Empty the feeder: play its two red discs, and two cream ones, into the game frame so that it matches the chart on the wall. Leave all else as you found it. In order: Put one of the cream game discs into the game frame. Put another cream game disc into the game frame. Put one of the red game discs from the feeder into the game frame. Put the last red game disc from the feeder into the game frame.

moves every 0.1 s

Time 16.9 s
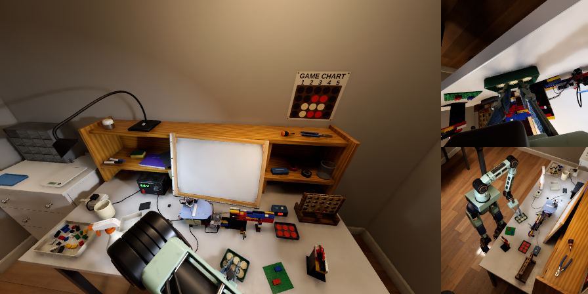C530 R515702327540558571413500549023e467575285 E522530

R500503501
R500503501
R500503501
R501503501
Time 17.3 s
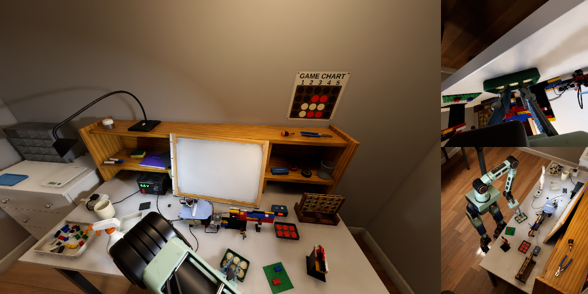C530 R515703327540559571413500549023e467577285 E522530

R501502501
R500502501
R500503501
R501503501
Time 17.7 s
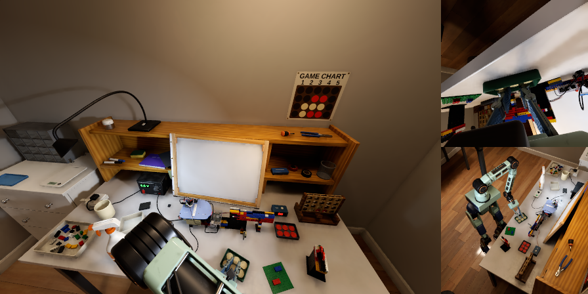C530 R515704328540558571413500549023e467578286 E522530

R500500500
hold
hold
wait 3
R500500499
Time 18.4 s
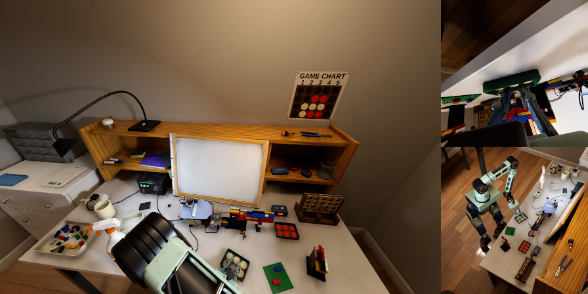C530 R515704328540559571413500549023e467578286 E522530

R500499499500500500514
R502499500500504500500
R504499501500509500517
R504500503499514500500
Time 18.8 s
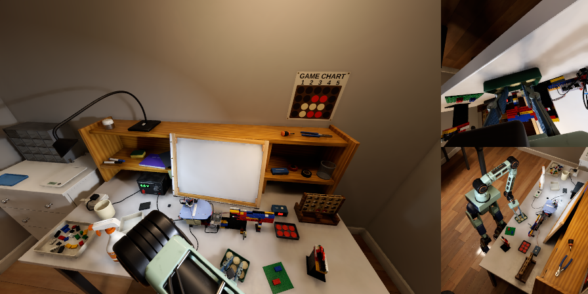C530 R516703328544558568416500554040e468576287 E522530

R504500504499517500500
R504500504500519500500
R504500504500518500494
R502500504500515500500
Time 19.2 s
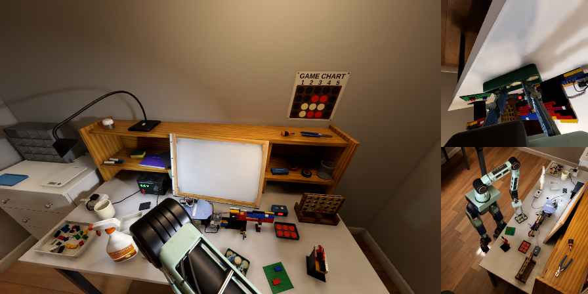C530 R518703330561559554433500575037e473574293 E522530

R501500505500511500500
hold
R500500501500501500490
hold
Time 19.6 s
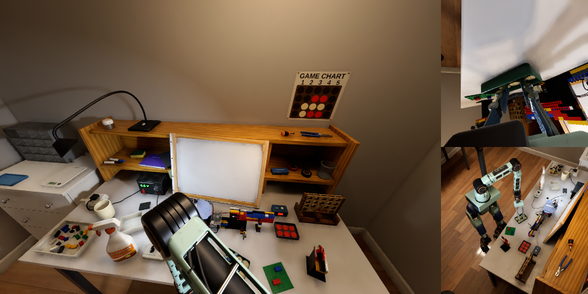C530 R518703331566559547441500581033e475574296 E522530

hold
hold
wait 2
R499500499
R497500497
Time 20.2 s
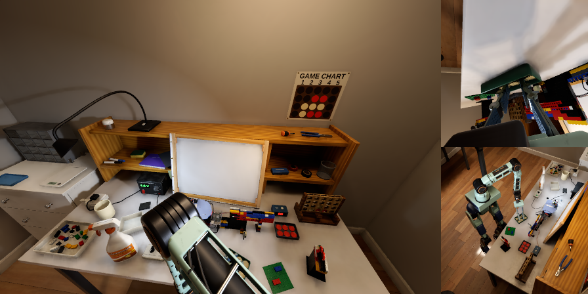C530 R518703331565559548441500581030e475574296 E522530

R497500497
R498500498500500500510
R501501500500500500506
R503500502
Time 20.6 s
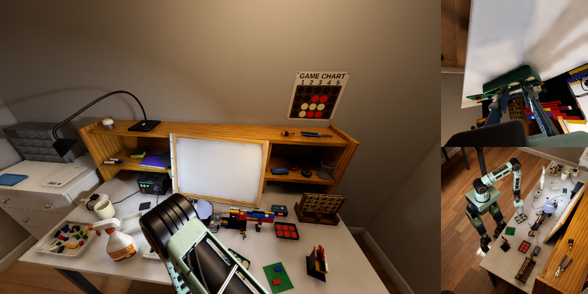C530 R517703330565559548441500581032e474574295 E522530

R503500502
R502501501
hold
R500502501
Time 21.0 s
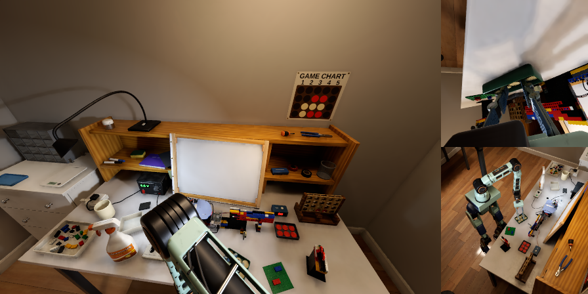C530 R518704331565559548441500581036e475575295 E522530

hold
hold
R500502500500500500490
R500502500500500500490
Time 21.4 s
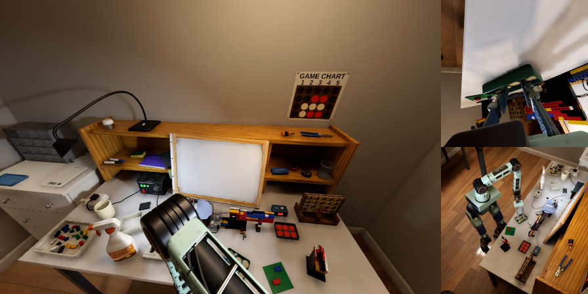C530 R518704331566558548441500581034e475575296 E522530

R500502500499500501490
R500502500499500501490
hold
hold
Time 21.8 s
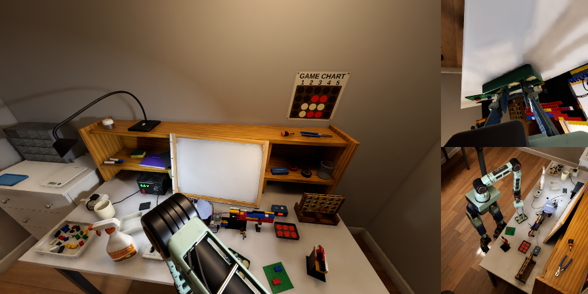C530 R518704331565559548441500581031e475575296 E522530

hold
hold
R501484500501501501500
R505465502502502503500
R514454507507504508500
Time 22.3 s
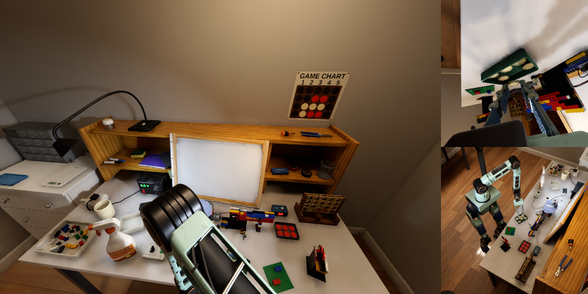C530 R520694331564560548443495582032e477567294 E522530

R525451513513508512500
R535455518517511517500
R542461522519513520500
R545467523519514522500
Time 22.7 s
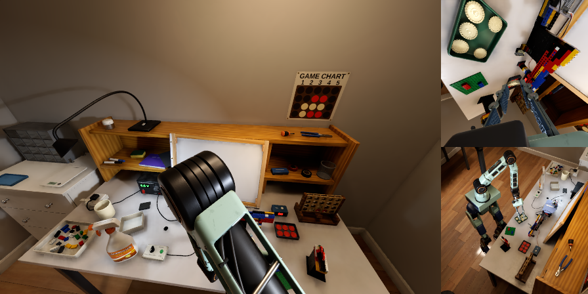C530 R533677339557563553460465585031e491545291 E522530

R545472523519514523500
R546476523518515524500
R546480523517516525500
R545482524516516526500
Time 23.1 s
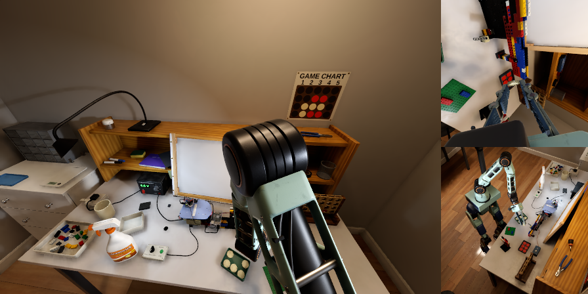C530 R556665350544568558504433575031e514532293 E522530

R544483523514516526500
R543484522512517526500
R542485522511516525500
R536488519509514521500
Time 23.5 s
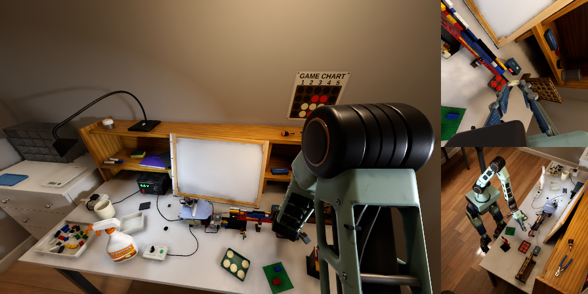C530 R573659358534572561542431558031e541525291 E522530

R529492515506511517500
R525493513505510515500e541498489
R526493513505510515500e549500485
R530492515505511516500e552503483
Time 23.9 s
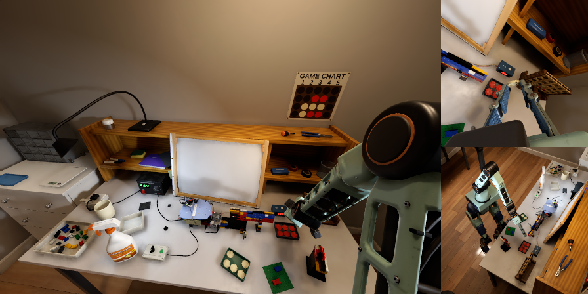C530 R587655365526575561570442541031e559524285 E522530

R532492517505512517500e549505482
R536492518504514519500e548509482
R545492522504517522500e549514483
R553492525504519524500e543518490
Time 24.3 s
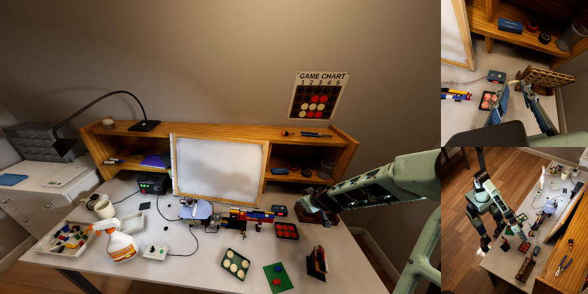C530 R605652374517578560592465519031e580527278 E522530

R555494526503519524500e527518504
R552496526502518521500e510517519
R549497529502516518500e504520528
R541501523501511513500
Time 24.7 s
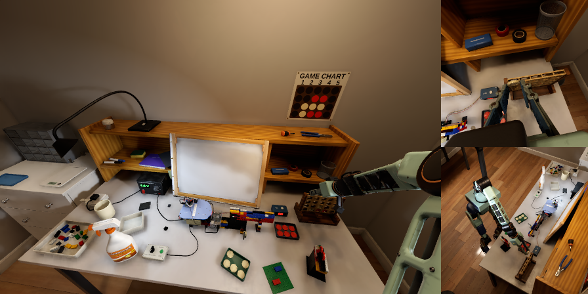C530 R626650385507581558600495495031e586535285 E522530

R530506515501508507500
R521507510500505504500
R510505505
hold
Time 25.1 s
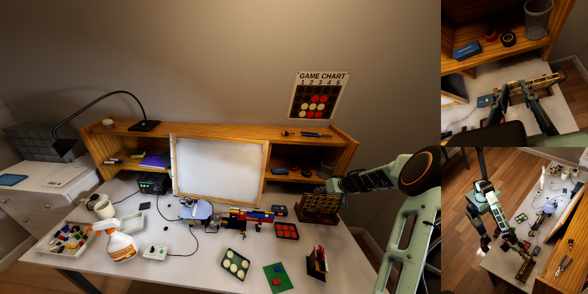C530 R634653389506581558599500489031e589542291 E522530

hold
hold
hold
R500503499
R499505499
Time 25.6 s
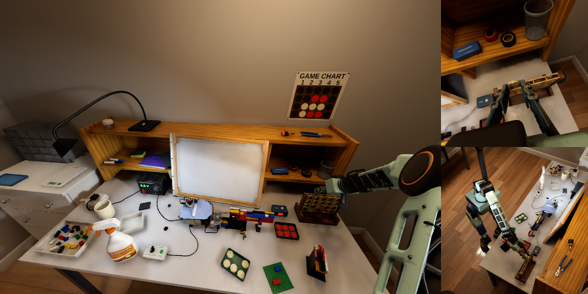C530 R634653389507581558599500489031e589542291 E522530

R499506499501499500500
R500506499
R500505499
R500505500
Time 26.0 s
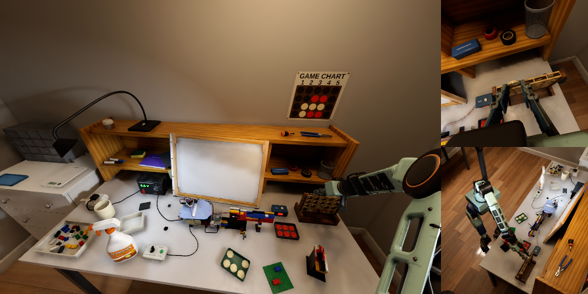C530 R634655388506581559599500490031e591543290 E522530

R500505500
R500504500
R500503500
R500503500
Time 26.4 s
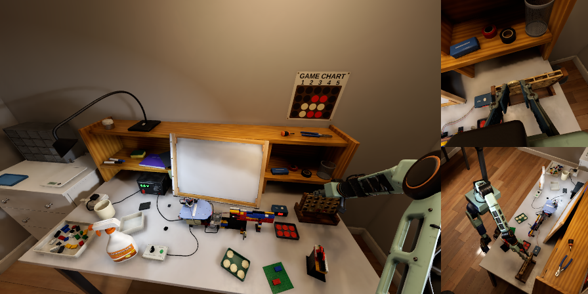C530 R634657388506581559599500490031e592544291 E522530

R500503500
R500503500
R500504500
R500503500
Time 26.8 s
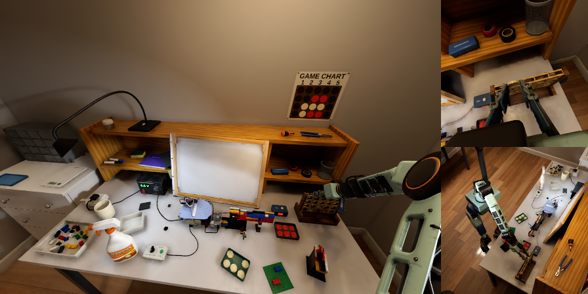C530 R634658388506581559599500490031e592545291 E522530

hold
hold
R500501500500500500512
hold
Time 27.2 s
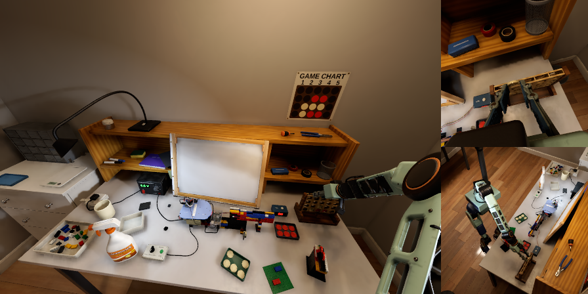C530 R634659388506581559599500490033e593545291 E522530

hold
hold
R500497505500499499500
R499491520502497498500
